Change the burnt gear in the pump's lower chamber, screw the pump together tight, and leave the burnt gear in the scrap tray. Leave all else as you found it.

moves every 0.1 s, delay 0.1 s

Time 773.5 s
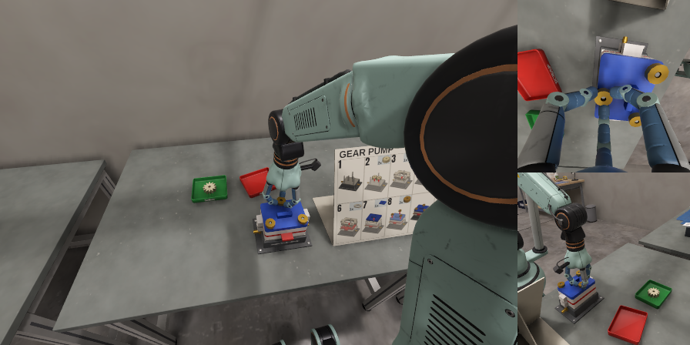C545 R515624349500600500477500403021t500482646i516509646m484510646e540518279

hold
Ri484489490m515490491
Rt500516493i482487489m517489490
Rt500517491i480486486m519487488
Rt500518491i479486486m520487487
Rt500509496i489492494m511493495
R500498501500502500500t500499500i500500501m500500501
R500498501500506500500t500497500i502501500m498501500
R500499501500510500500t500496500i503502500m496501500
R500500500500522500500t500494500i504502499m495501499
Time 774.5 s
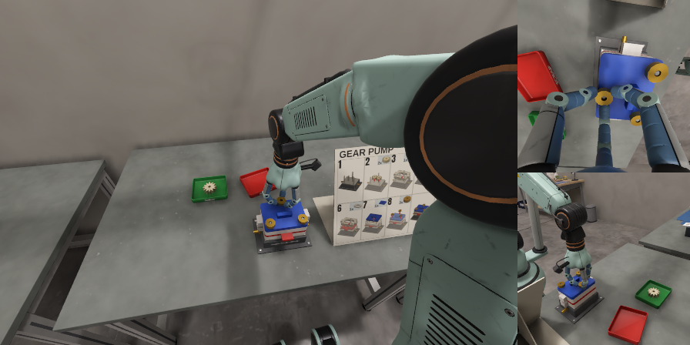C545 R515624349500600500473500404025t500480646i518511647m483511647e540518279

R500500500500540500500i504502499m495501499
R500500500500551500500i503501500m497501500
R500500500500554499500i501501500
R500501499500553499500
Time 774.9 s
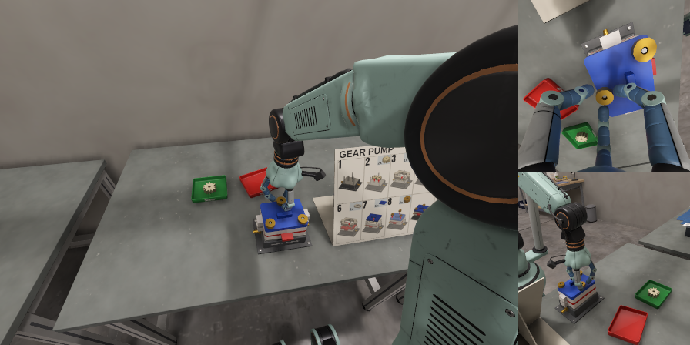C545 R515624350500600500427500432035t500475646i522513646m478512646e540518279

R500501500500555500500
R500500500500554500500
R500500500500555500500
R500500500500554500500
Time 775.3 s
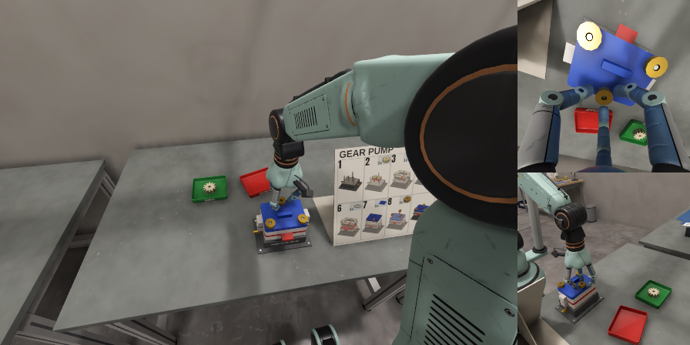C545 R515624349500600500400500508035t500474646i522513647m478513646e540518279

R500500500500554499500
R500500500500555499500
R500500500500554500500
R500500500500554500500
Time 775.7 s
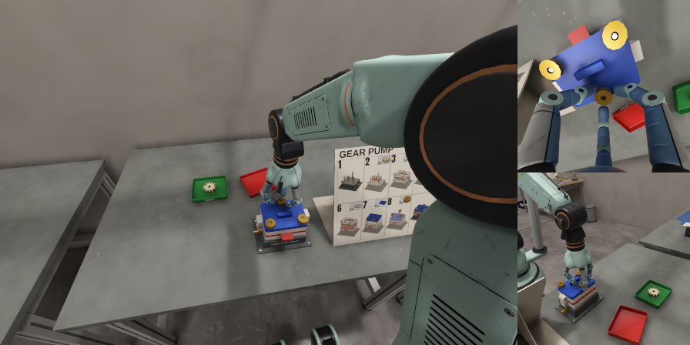C545 R515624349500600500439500579035t500474646i522513647m478513647e540518279

R500500500500555500500
R500500500500554500500
R500500500500554500500
R500500500500555499500
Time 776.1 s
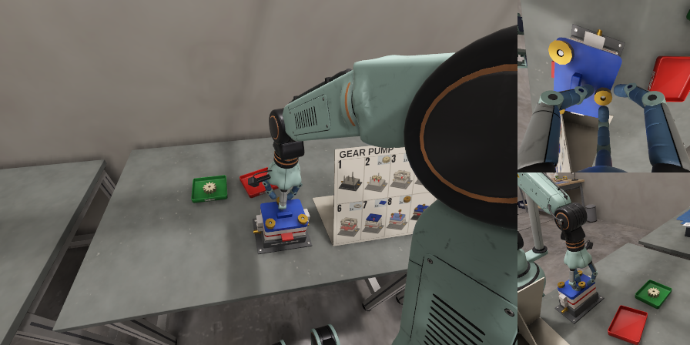C545 R515624349500600500517500599035t500474646i522513647m478513647e540518279

R500500500500555499500
R500500500500554500500
R500500500501554500500
R500500500500553499500
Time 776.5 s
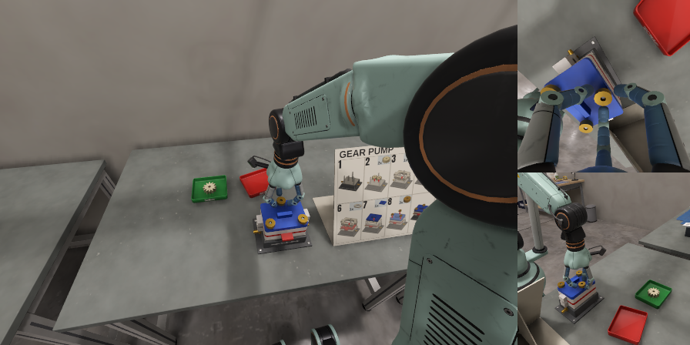C545 R515624349500600500585500553035t500474646i522513647m478513647e540518279

R500499500500554500500
R500500500500555500500
R500500499500556499500
R500500500500542499500
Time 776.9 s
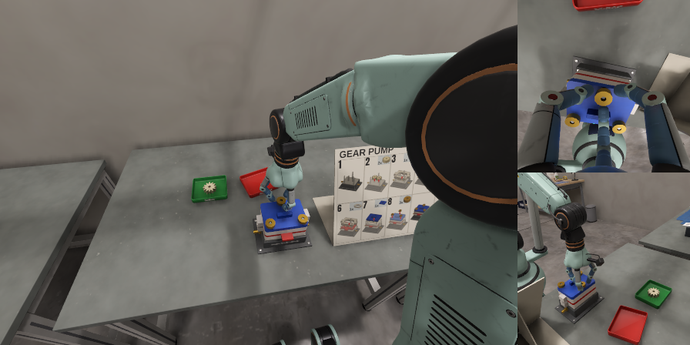C545 R515624349500600500597500474035t500474646i522513647m478513647e540517279

R500500500500520500500
R500500500
hold
hold
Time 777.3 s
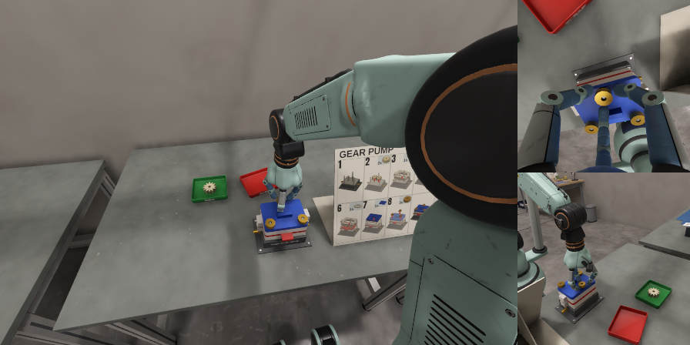C545 R515624349500600500579500439035t500474646i522513647m478513647e540517279

Rt500505500i496497500m504498500
R500501500500499500500
R500501500500498500500t500505500i496497500m504498500
R500500500500497500500t500505500i496498500m504498500
R500500500500496500500t500505500i496498500m504498500
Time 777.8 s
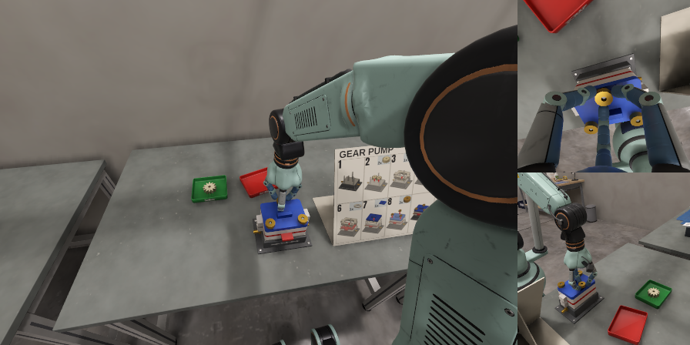C545 R515624349500600500580500440027t500479646i519511647m481511647e540518279

R500500500500493500500t500499500i496498500m501500500
R500500500500484500500t500504498i495497498m505497498
R500500500500474500500t500511495i487492493m514492493
R500500500500460500500t500517492i481488488m521489488
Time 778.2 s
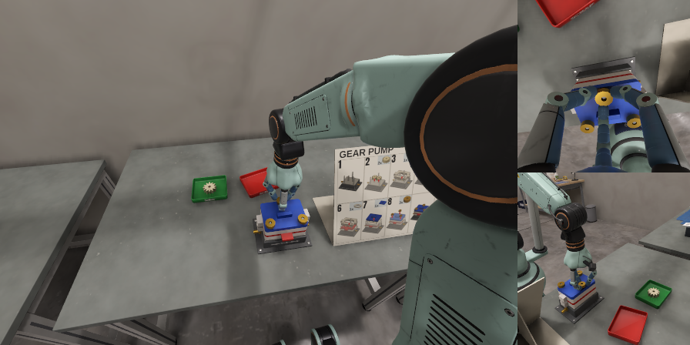C545 R515624349500600500588500452024t500480647i516510647m481510647e540518279

R500500500500449501500t500513494i485490491m518492491
R500500500500444501500t500514493i483488489m519492489
R501500500500442500500t500516492i481487488m522491488
R501500501500443500500t500517491i479486486m524490486
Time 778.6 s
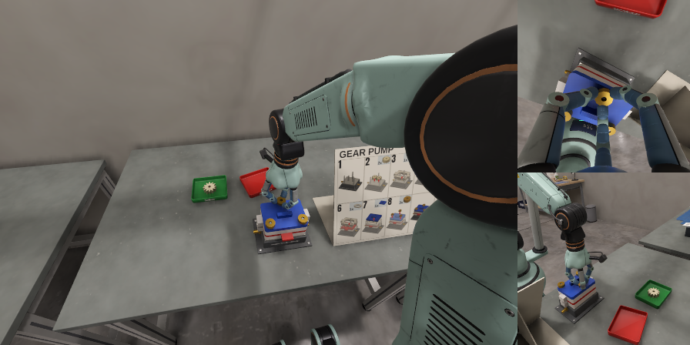C545 R515624349500600500598500522021t500482646i515510646m483508646e540518279

R500499501500443501500i479486486m523491487
R500499501500442501500
R500499501500442500500
R500499501500442500500
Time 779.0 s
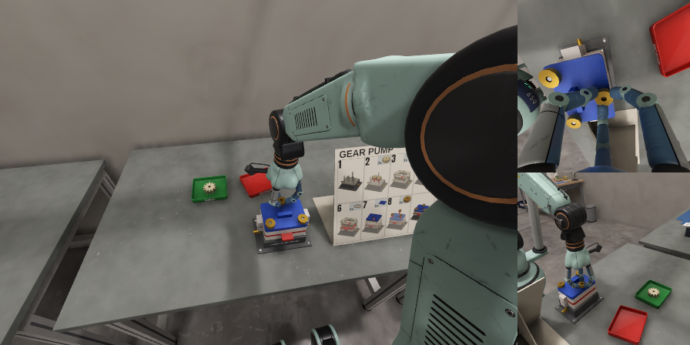C545 R515624349500600500545500589020t500482646i515509646m483508646e540517279

R500499501500442501500
R500499501500443501500
R500499501500443500500
R500499501500443500500
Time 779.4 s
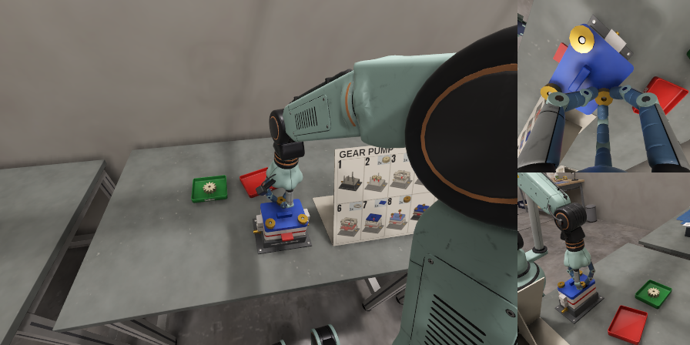C545 R515624349500600500460500592020t500482646i516509646m483508646e540517279

R500499501500443500500i479485486m523492487
R500499501500442501500
R499499501500443501500
R499499500500443500500
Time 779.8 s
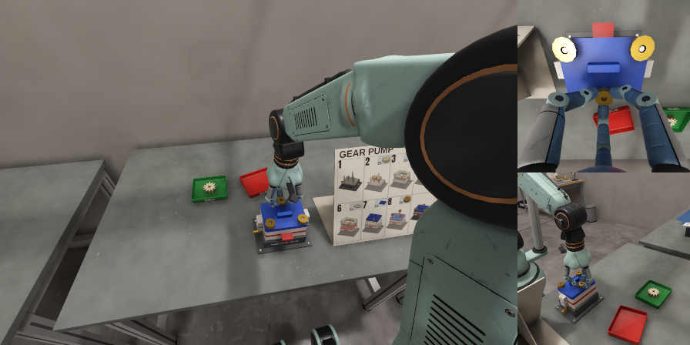C545 R515624349500600500404500527020t500482646i516509646m484509646e540517279

R499499500500442500500
R500499500500442500500
R500499500500443500500
R500499500500443501500
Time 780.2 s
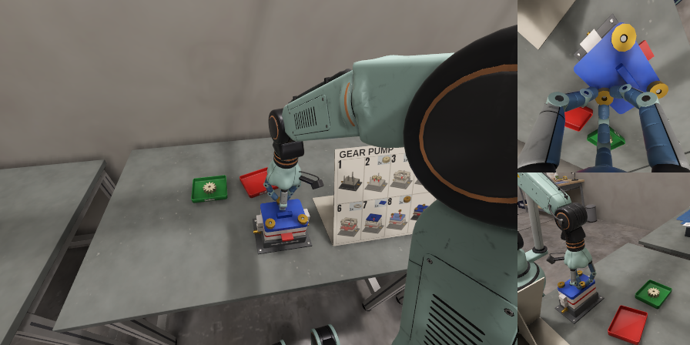C545 R515624349500600500418500443020t500482646i517509646m485509646e540518279

R500499500500447501500
R500499500500466500500
hold
Rt500514493i480488488m519492490
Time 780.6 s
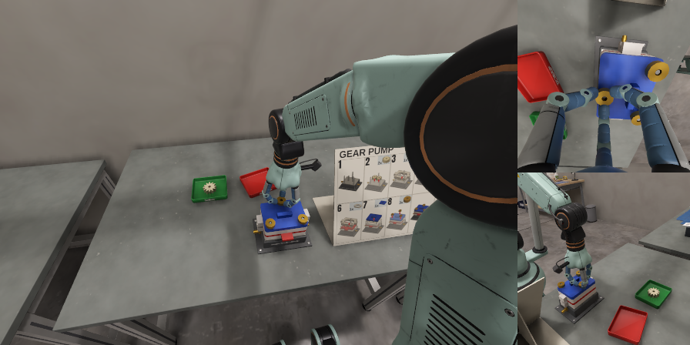C545 R515624349500600500476500403020t500482646i517509646m485509646e540518279

Rt500511495i484490491m515494493
Rt500509496i488492493m512496495
R500500500500501500500t500503499i496497498m504498498
R500500500500503500500t500499500i501500500m499500500
R501500499500508500500t500497500i502501500m497501500
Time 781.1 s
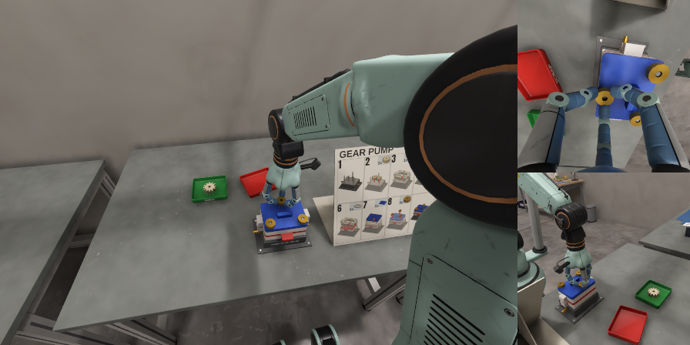C545 R515624350500600500476500403022t500482646i518509647m484510646e540518279

R501500499500515500500t500495500i504502500m496502500
R500500500500531500500t500494500i504503500m495502500
R500500500500546500500
R500500500500553500500t500498500i501502500m498501500
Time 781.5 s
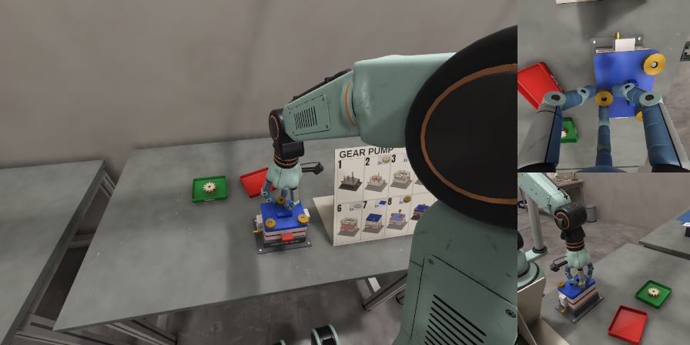C545 R515624349500600500451500413031t500477646i521511647m480512646e540517279

R500500500500554499500
R500500500500554499500
R500500500500554500500
R500500500500555500500
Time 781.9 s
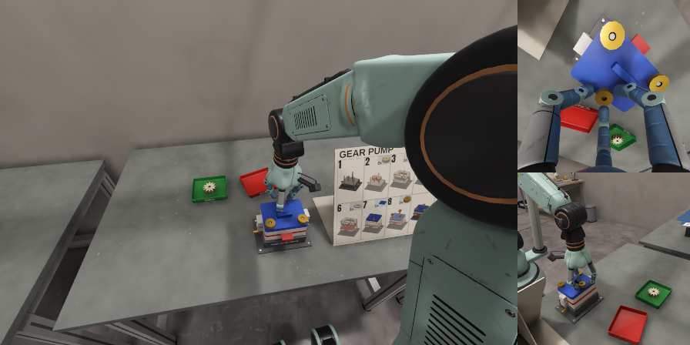C545 R515624349500600500403500476035t500475646i522513647m478513646e540517279

R500500500500553500500
R500500500500553500500
R500500500500554499500
R500500500500555499500
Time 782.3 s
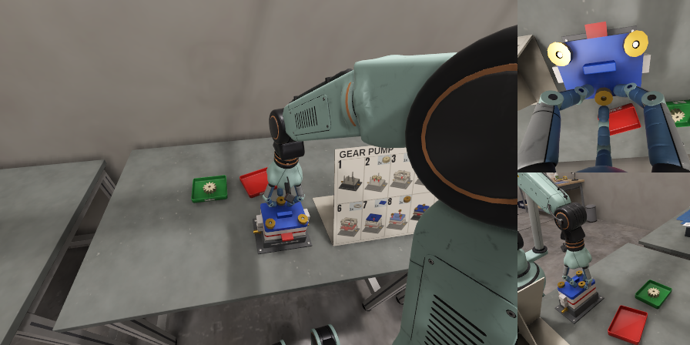C545 R515624349500600500417500556035t500475646i522513647m478513646e540517279

R500500500500554500500
R500500500500553500500
R500500500500555500500
R500500500500555500500
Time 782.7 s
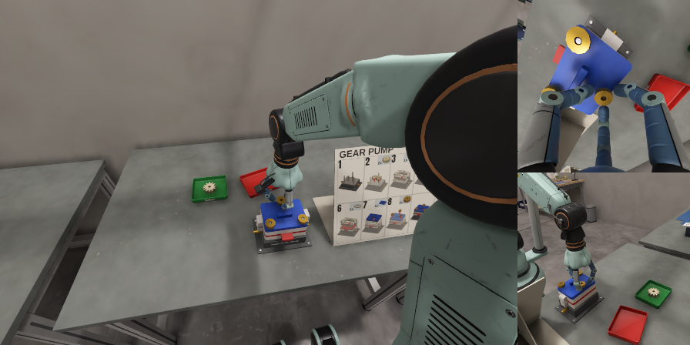C545 R515624349500600500486500599035t500475646i522513647m478513646e540518279

R500500500500555500500
R500500500500554500500
R500500500500555499500
R500500500500555499500
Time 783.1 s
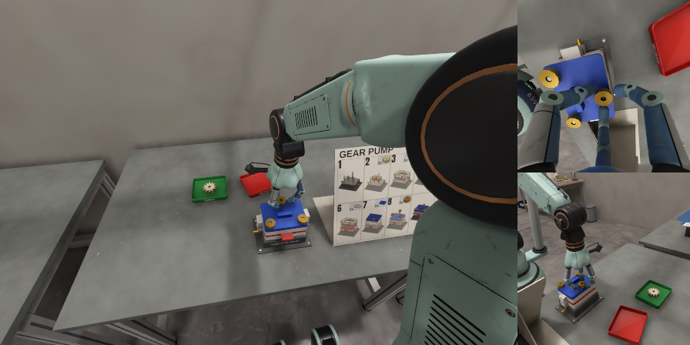C545 R515624349499600500564501577035t500475646i522513647m478513646e540517279

R500500500500555500500
R500500500500555500500
R500500500500554499500
R500500500500554499500
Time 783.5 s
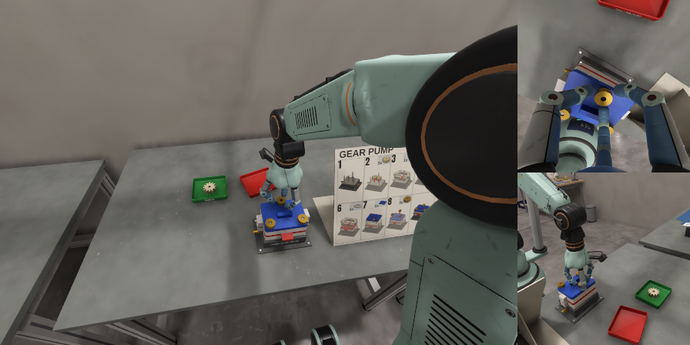C545 R515624349499600500600501504035t500475646i522513647m478513646e540517279

R500500500501551499500
R500500500501531500500
R500500500500510500500
hold
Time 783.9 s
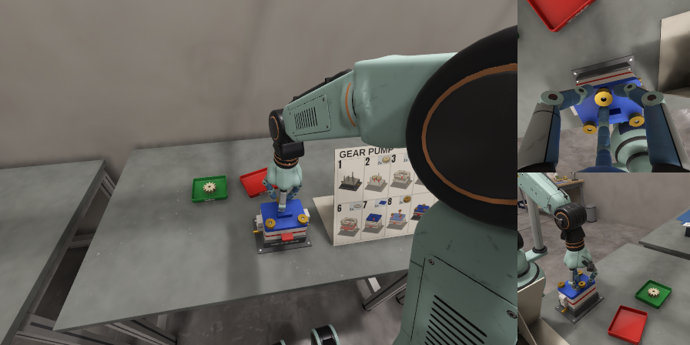C545 R515624349500600500580500440035t500475646i522513647m478513646e540517278

R500500500500500500500
Rt500505500i495497500m504497500
hold
R499500500500499500500i495497500
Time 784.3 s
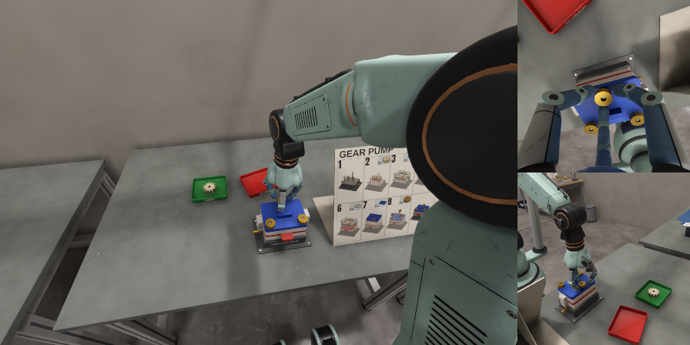C545 R515624349500600500579500439030t500477646i520512647m480512647e540517279

R499500500500498500500t500505500i495497500m504498500
R500500500500497500500i499499499m504498500
R500500500500496500500t500505500m500500499
R500500500500493500500t500504498i492495496m506497497
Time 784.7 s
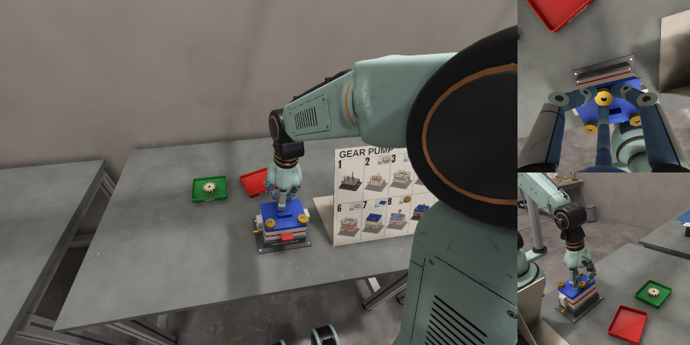C545 R515624349500600500581500442024t500481647i518511647m482510647e540517278

R500500500500484500500t500507496i487492494m511494494
R500500500500474500500t500508496i486492494m513493494
R500500500500461500500t500508496
R500500500500450500500i489493494
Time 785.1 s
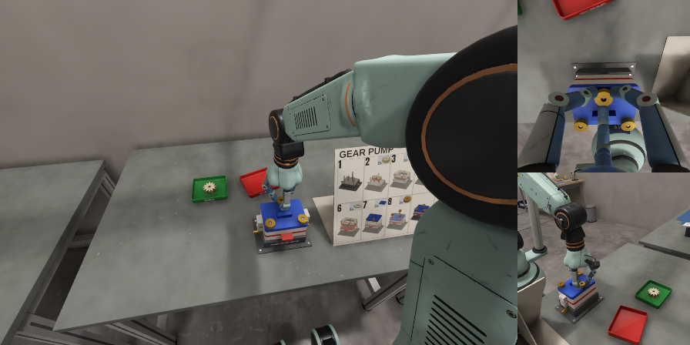C545 R515624349500600500595500470022t500482646i516510646m482509646e540517278

R500499500500445501500t500509495i487492493m515494493
R500499500499442501500t500511495i486491493m516493492
R500500500500443500500t500512494i484491491m518492491
R500499500500443500500
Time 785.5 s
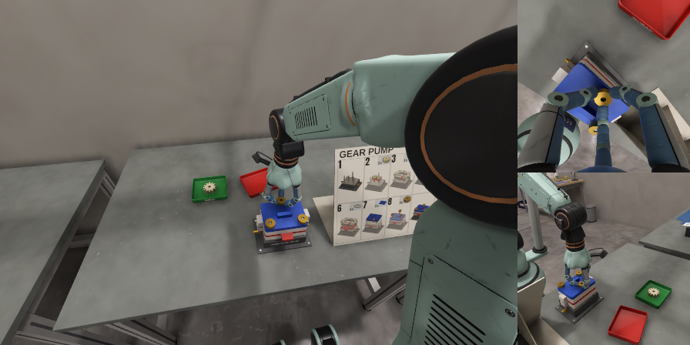C545 R515624350500600500586500551021t500482646i515509646m482509646e540517279

R501499500500443500500i485491492m518493491
R501500500500443501500
R501499500500442501500
R501499500500444500500
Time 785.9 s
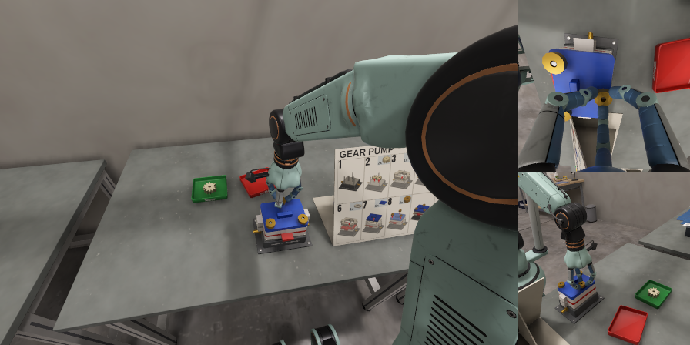C545 R515624349499600500517500599021t500482646i516508646m483509646e540517279

R501499501500443500500
R500499501500443500500
R500499501500443500500
R501499501500444500500i483493492
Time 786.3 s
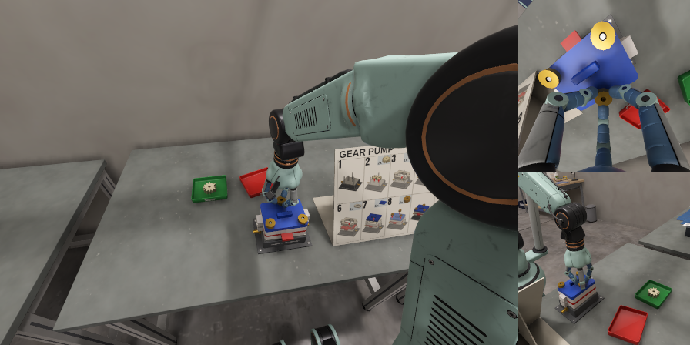C545 R515624349500600500435500576021t500481646i516508646m483509646e540517279

R500499501500444500500
R500499501500444500500
R500499501500444500500
R500499501500444500500
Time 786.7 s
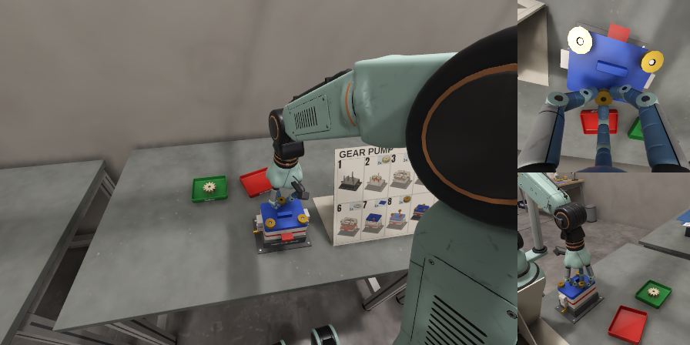C545 R515624349500600500400500500021t500482646i516509647m483509646e540517279

R500499501500444500500
R500499501500443501500
R499498501500443501500
R499498501500443500500
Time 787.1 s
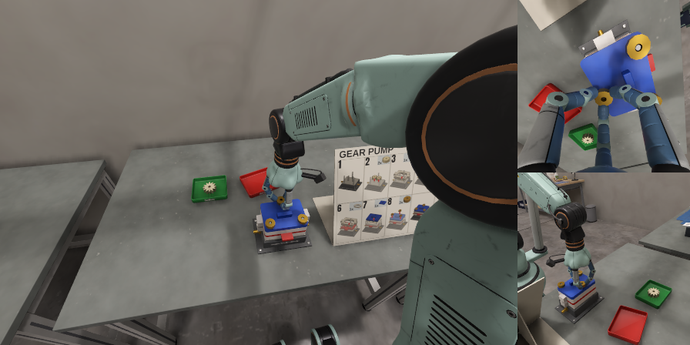C545 R515624349500600500435500424021t500482646i516509647m483509646e540517279

R499499501500443500500
R500500500500447501500
R500500500501467501500
R500500500501488500500i482492491m516491492
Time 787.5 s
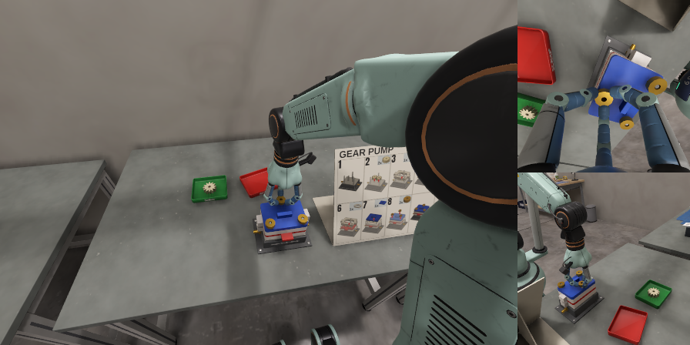C545 R515623349500600500509500400021t500482645i516509647m484510646e540517278

Rt500509496i485494492m513492493
Rt500507497i487495494m511494495
Rm512494494
hold
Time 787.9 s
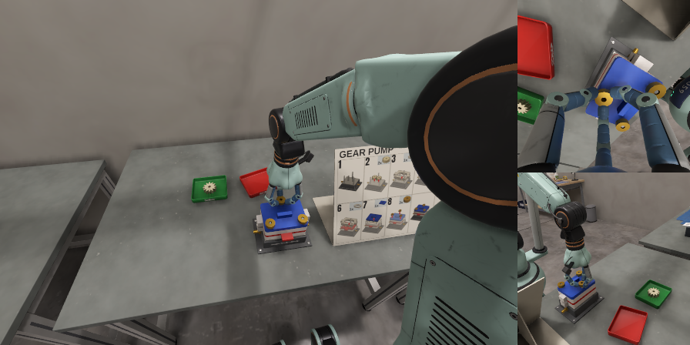C545 R515623349500600500513500401021t500482646i516510647m483509646e540517278

Rm513494494
R499500500
hold
Rt500508496m514494493
Rt500510496i486493493m515493492
Rt500511495i484492492m517492491
Rt500505498i492496496m509496496
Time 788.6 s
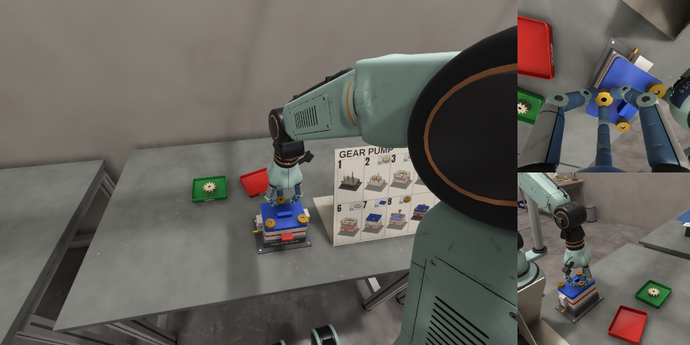C545 R515623349500600501513500401021t500482646i516510647m483510646e540517278

Rt500499500i499500500m500500501
Rt500497500i502501500m498501500
Rt500496500i503502500m496502500
Rt500496500i503502500m496502500
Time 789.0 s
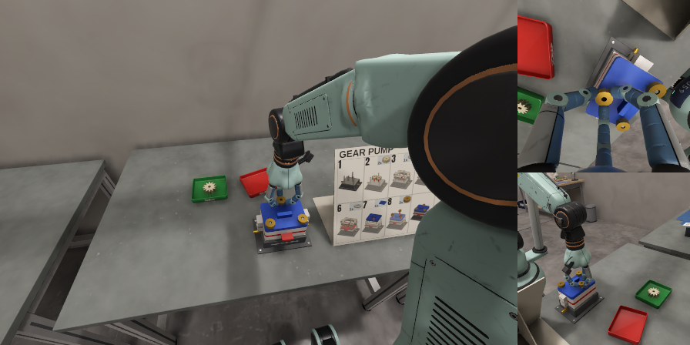C545 R515623349500600501513500401025t500481646i518510647m482511647e540517278

Rm497501500
Ri503502500
Rt500498501m499500500
hold
Rm500501500
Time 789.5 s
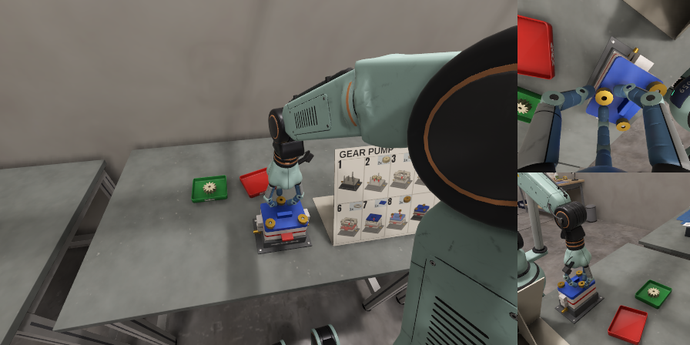C545 R515623349500600501513501401034t500476646i522513647m478512647e540517278

R500497500500501500500t500499500
R500491499500504500500
R499490498500516500500
R498494496500536500500
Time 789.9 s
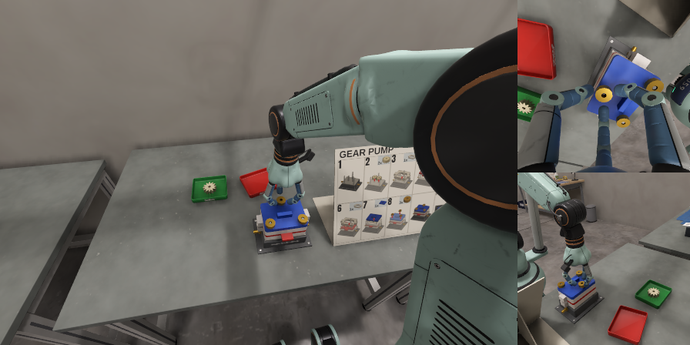C545 R515621349500600501507501400035t500475647i522513647m478513647e541517277

R497497495499550500500
R497499494499553500500i500499500
R497500494500554499500
R497500494500554499500
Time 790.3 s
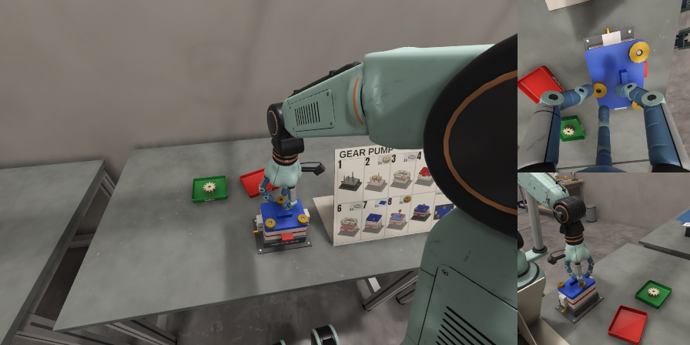C545 R514620347500600500438500421035t500475647i522513647m478513647e541516275

R497500494500553500500
R497500494500554500500
R497500494500554500500
R497500494500554500500
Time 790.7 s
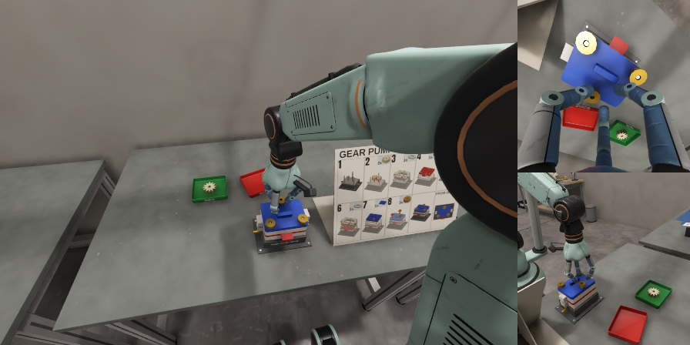C545 R513620344500600500400500491035t500475647i522512647m478513647e541515274

R498500494500555500500
R498500494500554500500
R497500494500553500500
R497500494499554500500
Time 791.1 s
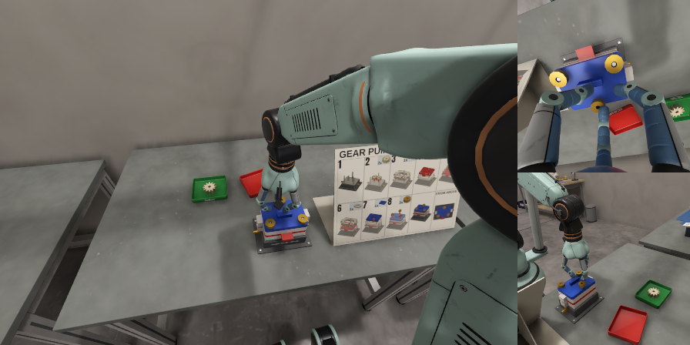C545 R512620341500600500426500568035t500475647i522512647m478513647e542515272

R497500494499554500500
R497500494500554500500
R497500494500554499500
R497500494500554499500
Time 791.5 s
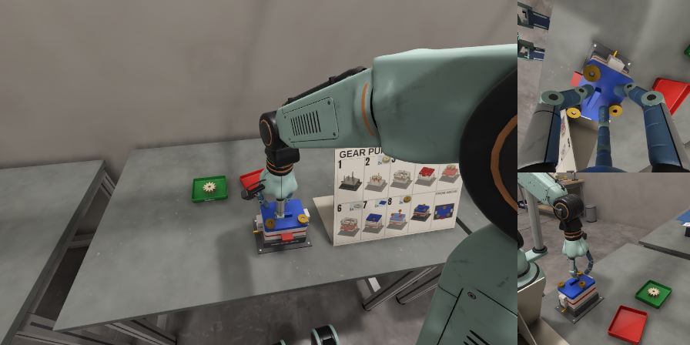C545 R510620339500600500500500600035t500475647i522512647m478513647e542514270

R497500494500554500500
R497500494500554500500
R497500494500554500500
R497500494500553500500
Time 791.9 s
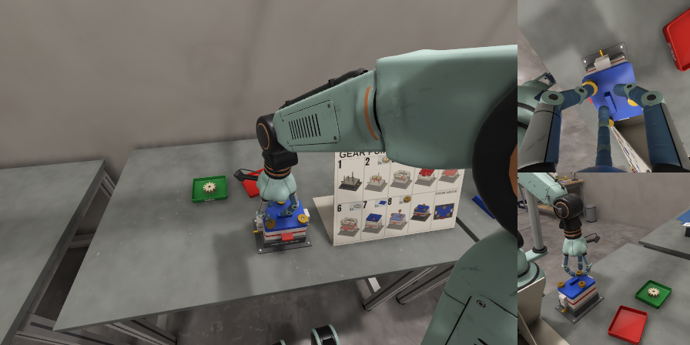C545 R509620336500600500574500568035t500475647i522512647m478513647e542514269

R498500494500554499500
R498500494500554499500
R497500494501553500500
R497499494501554500500
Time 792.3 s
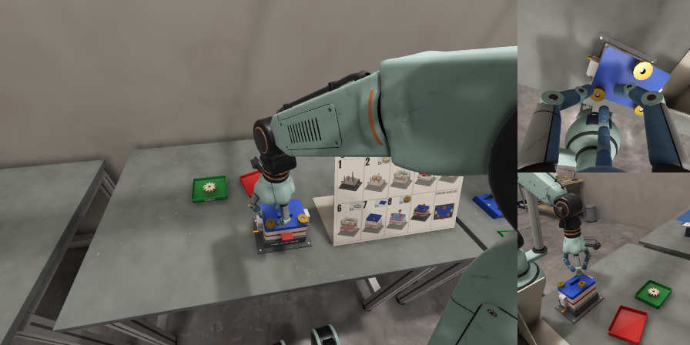C545 R508620333500600500600500492035t500475647i522512647m478513647e543513267

R497502494500550500500
R498507495500542500500
R498510497500528500500
R499513499499512500500
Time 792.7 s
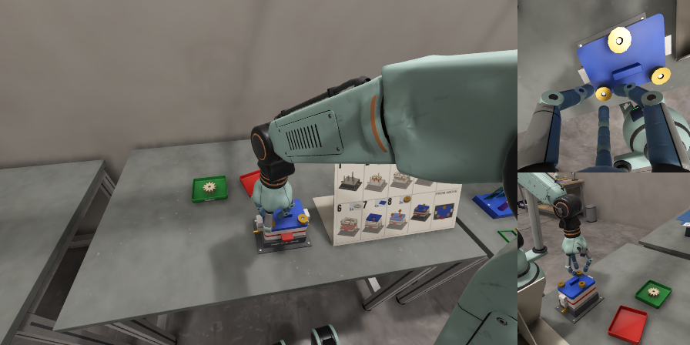C545 R507622331500600501571501430035t500475647i522512647m478513647e543513266

R500511500500503500500
R500505500
hold
hold
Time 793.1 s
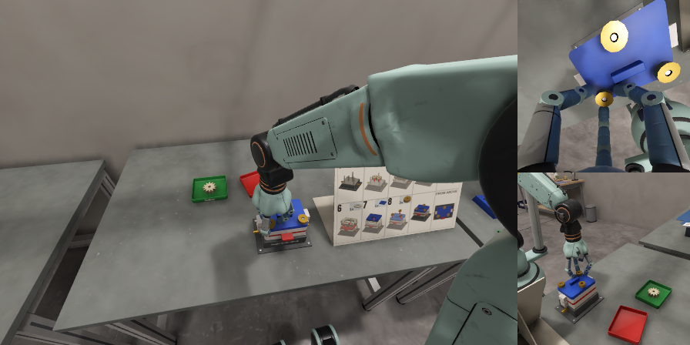C545 R506625331500600501567501426035t500475647i522512647m478513647e542514268

hold
Rt500505500i495497500m505497500
R501499500500499500500
R501499500500498500500t500505500i494497500
R500500500500497500500t500505500i494497500m505497500
